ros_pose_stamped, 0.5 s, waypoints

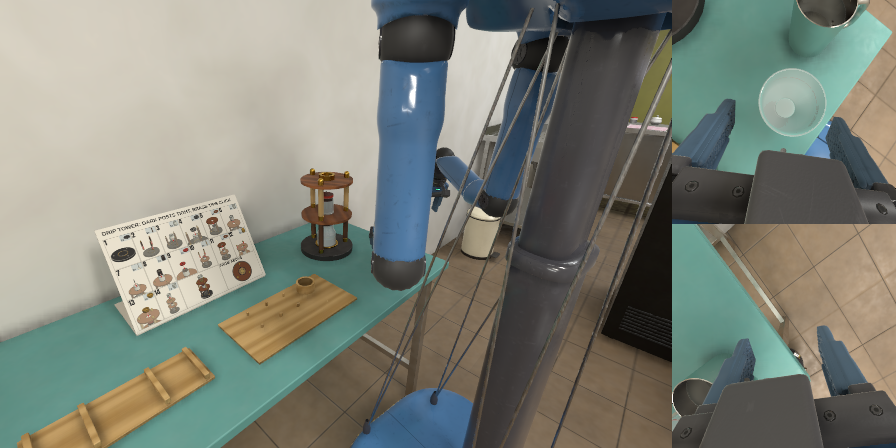R 447 -385 167, 25 -8 -97, -30 -95 0, 65. L 341 -67 148, 32 -44 -84, -81 -59 0, 94. Base. Camera -312 683 662, 71 -57 -41, -62 -78 1
right_pose: {position: {x: 0.4466, y: -0.3855, z: 0.1665}, orientation: {x: 0.980, y: -0.150, z: 0.130, w: 0.022}}
right_gripper: {position: 0.0648}
left_pose: {position: {x: 0.3407, y: -0.0669, z: 0.1479}, orientation: {x: 0.853, y: -0.436, z: 0.256, w: 0.129}}
left_gripper: {position: 0.0940}
base: {forward: 0.0000, left: 0.0000, turn_left: 0.000}

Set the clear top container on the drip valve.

right_pose: {position: {x: 0.4470, y: -0.3857, z: 0.1662}, orientation: {x: 0.980, y: -0.150, z: 0.130, w: 0.022}}
left_pose: {position: {x: 0.3303, y: -0.0695, z: 0.1319}, orientation: {x: 0.842, y: -0.449, z: 0.264, w: 0.140}}
